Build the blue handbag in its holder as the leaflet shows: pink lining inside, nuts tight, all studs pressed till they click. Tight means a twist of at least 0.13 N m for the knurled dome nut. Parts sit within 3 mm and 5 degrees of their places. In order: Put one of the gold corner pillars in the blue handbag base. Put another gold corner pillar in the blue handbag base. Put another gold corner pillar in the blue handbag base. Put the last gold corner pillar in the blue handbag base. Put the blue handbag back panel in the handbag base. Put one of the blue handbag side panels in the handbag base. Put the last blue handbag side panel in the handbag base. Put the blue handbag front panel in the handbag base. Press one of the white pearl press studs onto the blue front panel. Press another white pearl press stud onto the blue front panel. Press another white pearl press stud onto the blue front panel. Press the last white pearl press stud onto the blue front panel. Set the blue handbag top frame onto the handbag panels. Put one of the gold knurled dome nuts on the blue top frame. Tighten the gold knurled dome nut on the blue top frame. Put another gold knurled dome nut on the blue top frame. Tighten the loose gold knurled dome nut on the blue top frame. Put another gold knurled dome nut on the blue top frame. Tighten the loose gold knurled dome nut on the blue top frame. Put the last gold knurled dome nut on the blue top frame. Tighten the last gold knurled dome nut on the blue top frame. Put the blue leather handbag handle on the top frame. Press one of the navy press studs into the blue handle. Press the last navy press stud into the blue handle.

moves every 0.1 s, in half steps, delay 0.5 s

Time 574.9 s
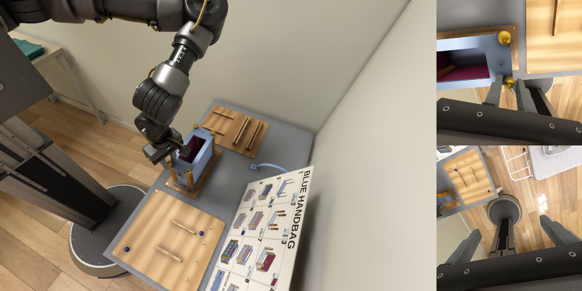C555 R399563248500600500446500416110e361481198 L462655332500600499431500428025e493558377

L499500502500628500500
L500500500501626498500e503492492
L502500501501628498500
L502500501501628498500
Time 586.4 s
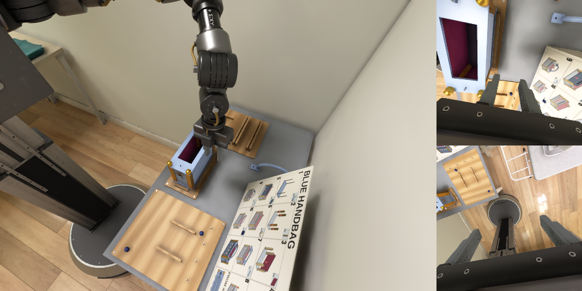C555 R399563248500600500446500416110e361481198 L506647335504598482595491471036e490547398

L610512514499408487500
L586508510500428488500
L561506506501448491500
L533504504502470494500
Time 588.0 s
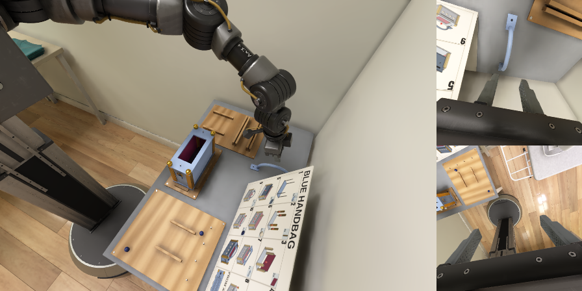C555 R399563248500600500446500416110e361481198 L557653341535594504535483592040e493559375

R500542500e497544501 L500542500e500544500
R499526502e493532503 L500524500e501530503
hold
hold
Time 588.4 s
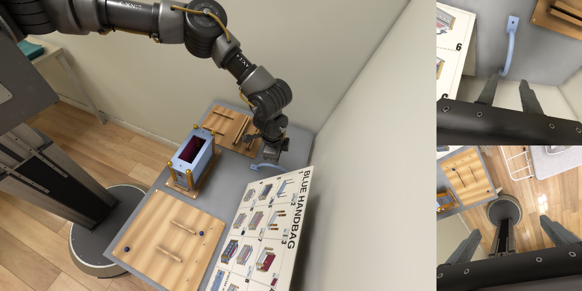C555 R399572248500600500446500416110e362490198 L557662341535594504536483592040e493567374

hold
hold
hold
L503512499500500500495
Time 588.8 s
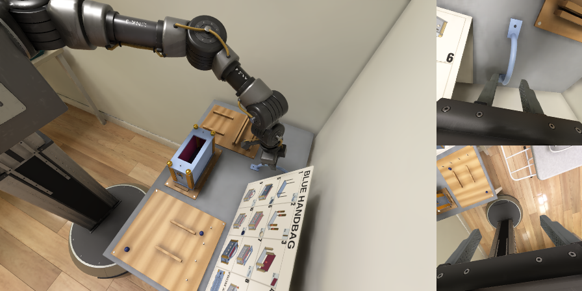C555 R400578248500600500446500416110e362496198 L557668341535594504536483592040e493573374

L506524502500500500486
L511538502
L516542501
L513542501
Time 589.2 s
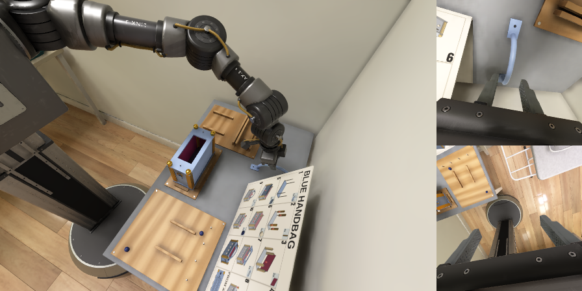C555 R399578248500600500446500416110e361496198 L557668341535594504536483592040e493574375

L511530502
L504516500
L501504498500500500474
L500500500
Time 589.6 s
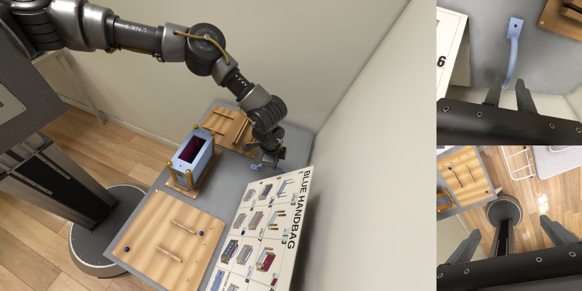C555 R399578248500600500446500416110e361496198 L559673341535594504536483592026e492577372

hold
hold
hold
hold
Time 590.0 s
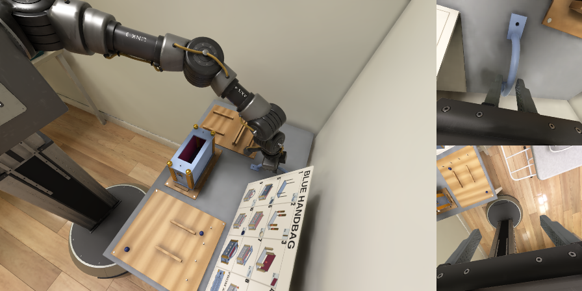C555 R399578248500600500446500416110e361496198 L561679341535594504536483592026e491582367

L500498500
L500484500
L497462501
L482434503
L463412502
L445396505
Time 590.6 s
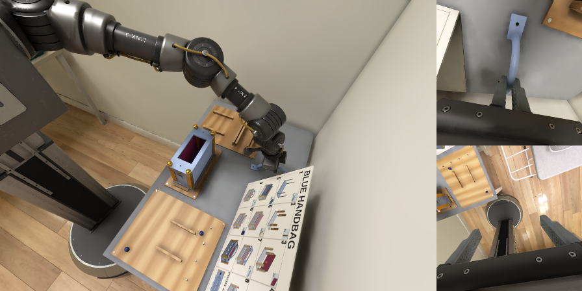C555 R399578248500600500446500416110e361496198 L561679341535594504536483592011e491582366

L435394506
L429394507501498503500
L425398506501494503500
L420412506502482501500e494438527
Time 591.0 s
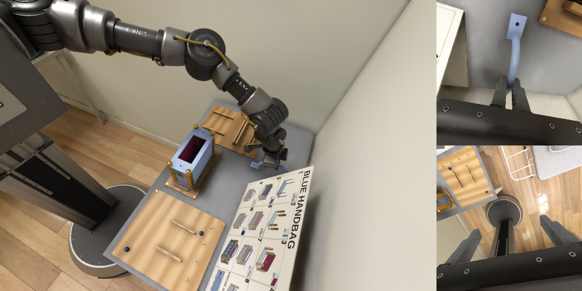C555 R400578248500600500446500416110e361496198 L559670342535594504535483592011e493573376

L409432508502466501500e496428507
L394456510501442503500e499420476
R499500497 L379478515501422503500e501426451
L372490515502410504500e500428429
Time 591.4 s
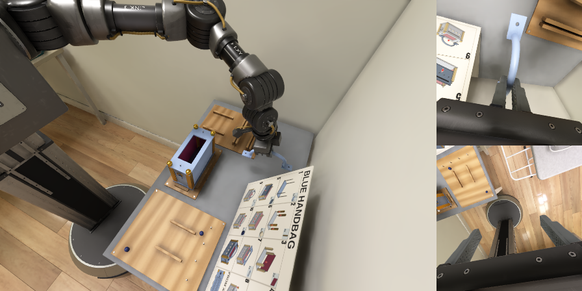C555 R399578248500600500446500416110e361496198 L547651342535594504535483592011e493563387

L366498516502402504500e497430420
L363500517502400504500e494442425
L366500516503402502500e493458441
L377498514503410502500e497480465
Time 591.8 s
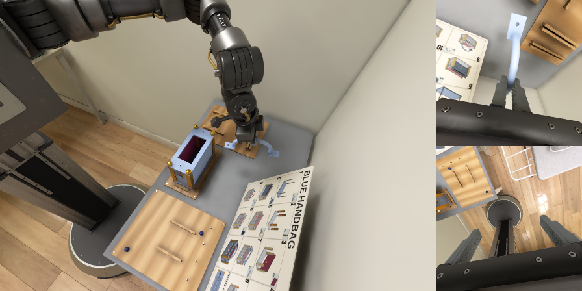C555 R399578248500600500446500416110e362496198 L529637344533594511514484598011e492550390

L394500510501422503500e498494485
L426504505501444503500e502506497
L456508502501462503500
L480508501
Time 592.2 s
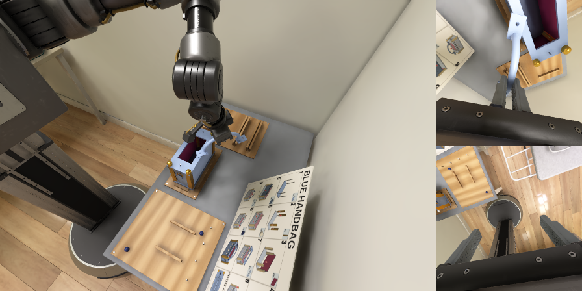C555 R399578248500600500446500416110e361496198 L500636347517594530445483582011e491534374

L493504500500492500500
L498500499500498500500
hold
hold
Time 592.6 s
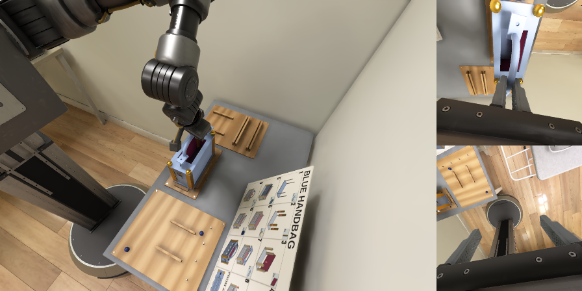C555 R399578248500600500446500416110e361496198 L481636349501594535414483548011e491535372

L498512499
L497522501501500498500
L497526501
L498522499
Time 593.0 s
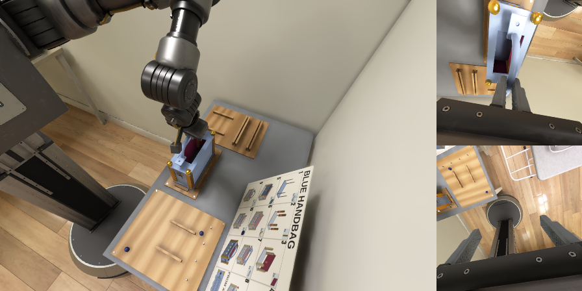C555 R400578248500600500446500416110e361496198 L480637349498594535411482543011e491535372

L498520499
L500520500
L500514500498500499500
hold
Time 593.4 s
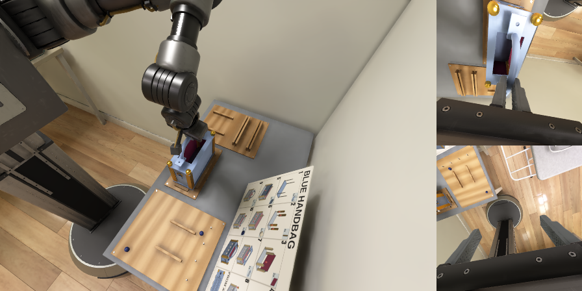C555 R399578248500600500446500416110e361496198 L480639349498594535411482543011e491537371

hold
hold
L500502500500500500519
hold
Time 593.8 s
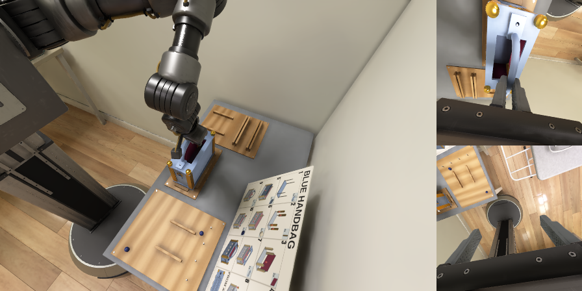C555 R399578248500600500446500416110e361496198 L480643349499593536411483543011e492540370

hold
hold
hold
hold
L499490497
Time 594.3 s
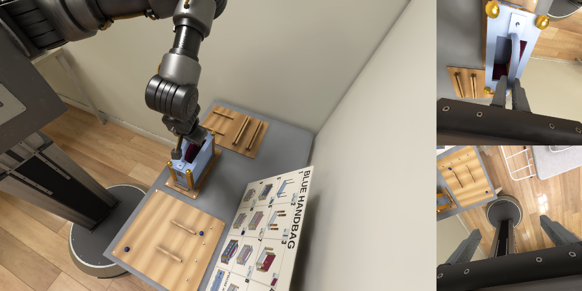C555 R399578248500600500446500416110e361496198 L480644349499594535411483543011e492541370

L499474490
L500458478
L501448465
L506466442e491472451
L512504418e492498419
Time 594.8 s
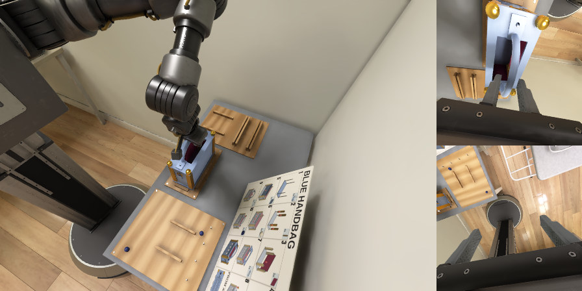C555 R399578248500600500446500416110e361496198 L480644349499594535411483543030e492541370

L517540399499506502500
L520558391497516501500
L521568393492538502500
R499500502 L521576397485564502500
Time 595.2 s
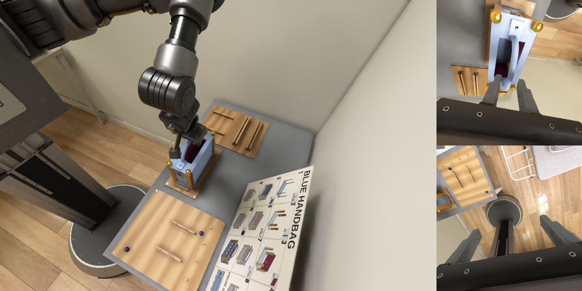C555 R400578248500600500446500416110e361496198 L480637345500594535411484543030e491536368

L520582401478586505500
L518586402475602510500e501574479
L517590404477610514496e504586493
Re501502498 L515590405479610518500e501594498
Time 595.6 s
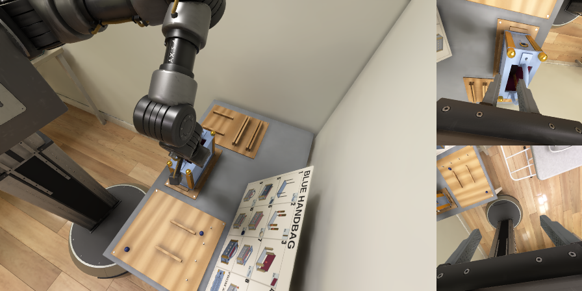C555 R399578248500600500446500416110e361496198 L483642326500594535413483547030e489539350

L514584412484604518500e493578488
L509572423488592519500e485560471
L506554442491572513500e482534465
L501538461495550508500e484526469
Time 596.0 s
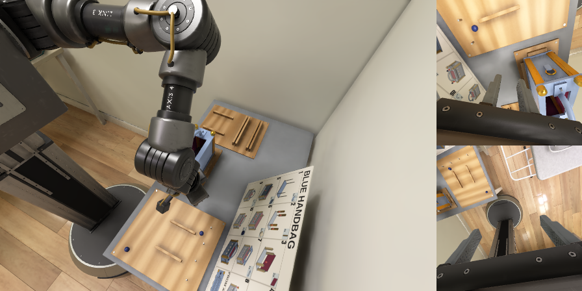C555 R399578248500600500446500416110e361496198 L487658306511598519451488586030e488551338

L504520479497528505500
hold
hold
hold
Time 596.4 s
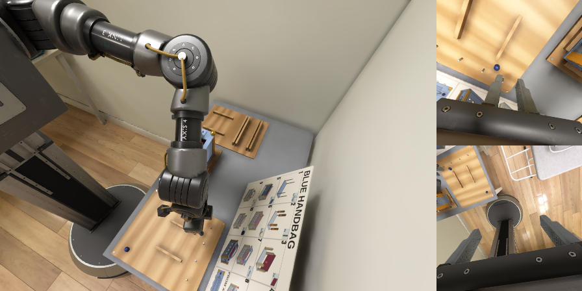C555 R400578248500600500446500416110e362497198 L489676287503600502527497596026e485569332

hold
L498516499
L501534498500502500500
L500546500e491548496
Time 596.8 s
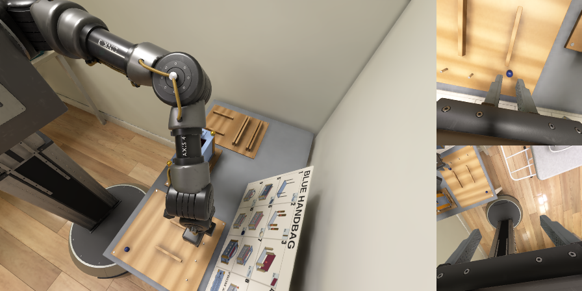C555 R399578248500600500446500416110e362496198 L490680283500600500543500590026e484570330

L502542501e491546499
L502528501
L500510500498500499474
hold
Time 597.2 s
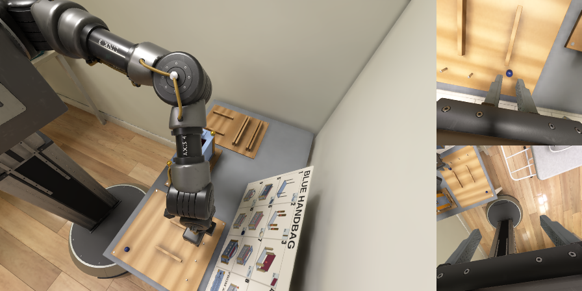C555 R399578248500600500446500416110e362496198 L489682283500600500543500590026e483573329

hold
hold
hold
hold
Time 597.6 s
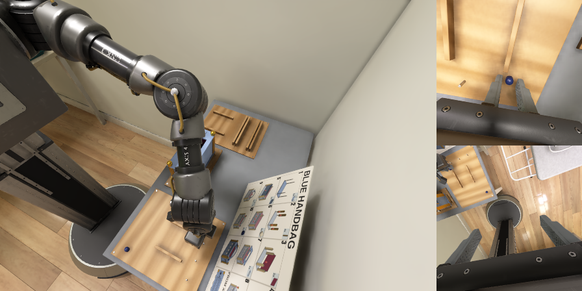C555 R400578248500600500446500416110e362496198 L490689283499600500544500590026e482579329

L500496500
L500478500
L500454500
L500418500
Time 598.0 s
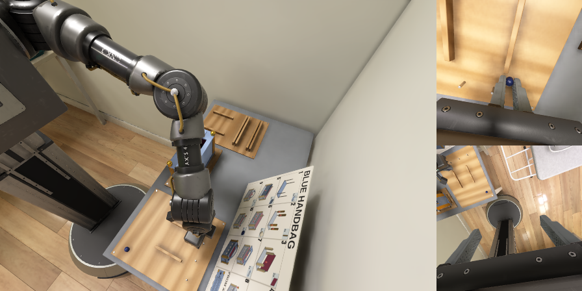C555 R399578248500600500446500416110e362496198 L490689283500600499544501590014e482579330

L500388500502500501500
L499370502502502501500
L497370505502506501500
L491386518502522501500e511408531
L486410534502544501500
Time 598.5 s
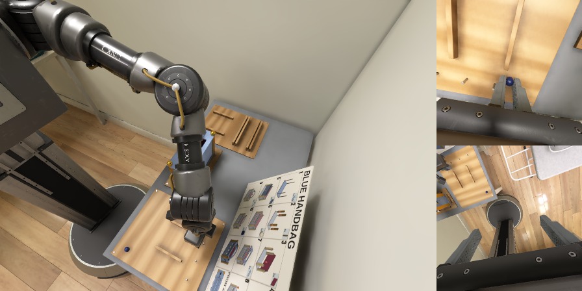C555 R399578248500600500446500416110e362496198 L490683283500600499544501590014e484573332

L477442554502574501500
L470472573502600501500
L464492586502616501500
L463498591500620500500
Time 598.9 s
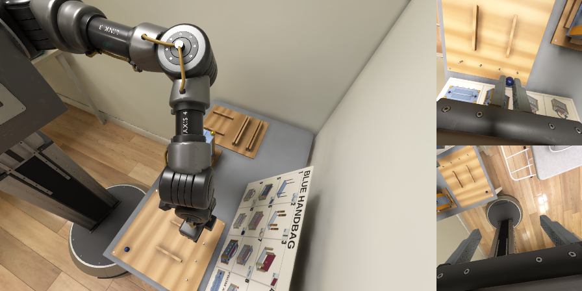C555 R399578248500600500446500416110e362496198 L490661283501600499545500589014e487559336

L461500591500618500500e514490575
L458500595502608501500e513510580
L458500599502584501500e512520589
L460502600502556501500
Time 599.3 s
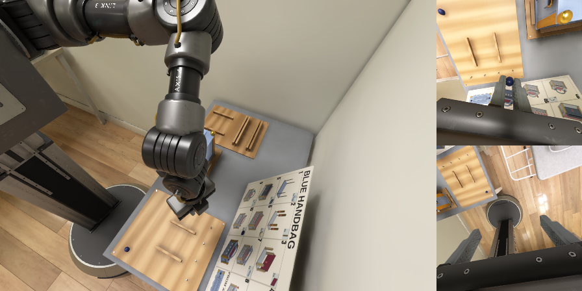C555 R399578248500600500446500416110e362497198 L486647293500600500581500558014e489545345

L467502581500528500500
L475502558
L486500529
L494500510502500501500
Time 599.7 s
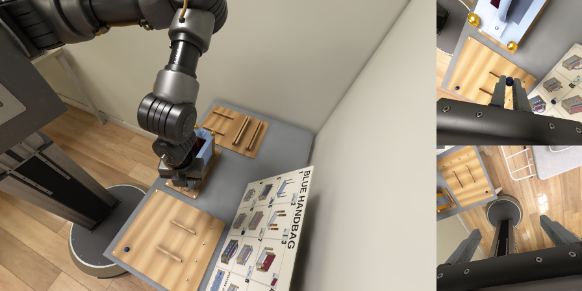C555 R399578248500600500446500416110e362497198 L478647311501600500598499482014e492543360

L500500500
hold
hold
hold
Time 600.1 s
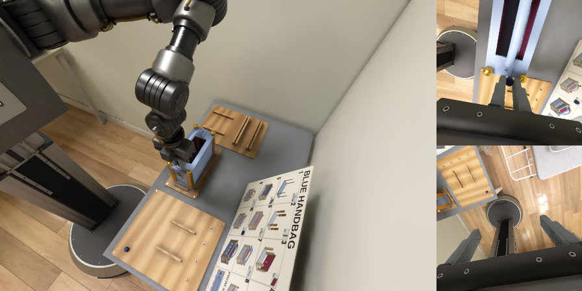C555 R399578248500600500446500416110e362497198 L471648329500600499590499456014e493545375

L502510501
L502522501
L502528501
L502524501e504524505
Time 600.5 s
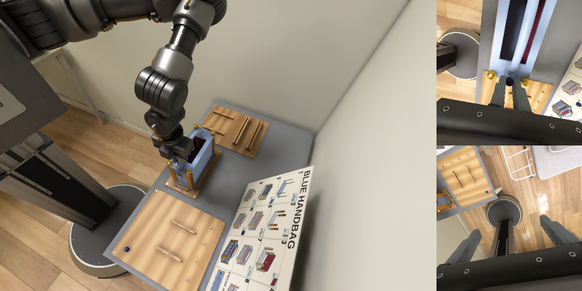C555 R399578248500600500446500416110e362497198 L470648329500600500590500456014e493545375

L502518501e504526509
L499514502e502528508
L499512502
L500510500
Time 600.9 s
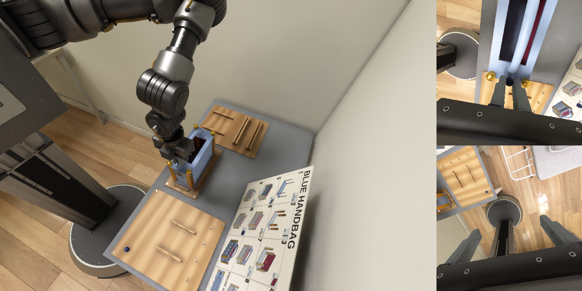C555 R399578248500600500446500416110e362496198 L471650329500600500590500456014e493548375

hold
hold
hold
L500500500
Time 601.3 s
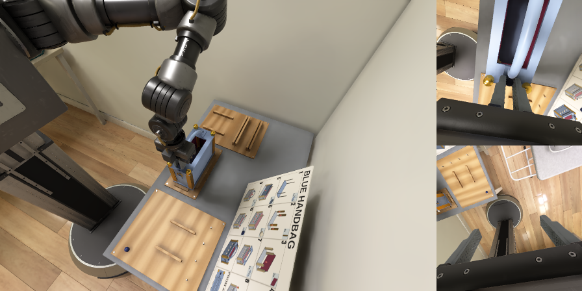C555 R399578248500600500446500416110e362496198 L471654330500600500590500456014e494552376

L500496500
hold
L500494500
hold
hold
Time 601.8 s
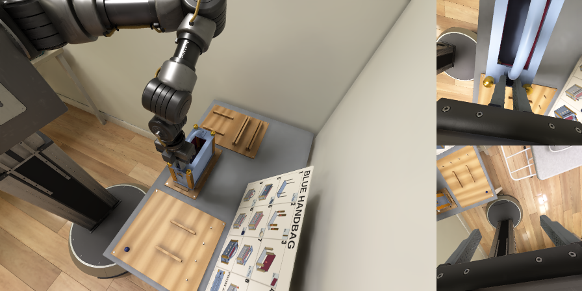C555 R399578248500600500446500416110e361497198 L471654330500600500590500456014e494553376

hold
L499496497500500500515
L499496497500500500512
hold
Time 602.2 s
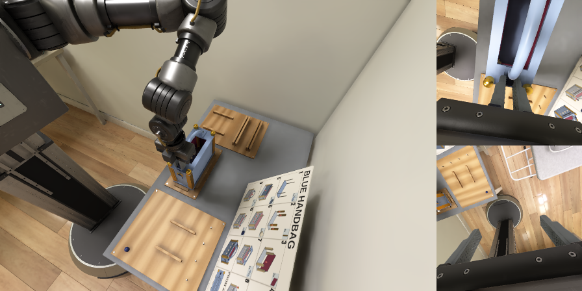C555 R400578248500600500446500416110e361497198 L471654330500600500590500456014e494553376

hold
L499500502
hold
L500492500
L498472496
